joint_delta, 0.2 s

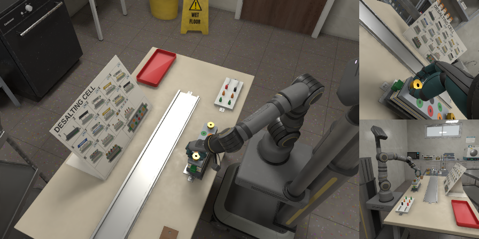R joints -40 -5 17 110 -37 62 74, 340 270 119, 1 -3 -100, 100 -8 1, 19, tips 12 22 104, 20 52 105, 5 55 105. Torso joints 386. Base. Camera 189 754 1033, 24 -54 -80, -92 -40 0

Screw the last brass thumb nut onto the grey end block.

R503491495508510489495486t500508498i500497499m500495498 B500500500
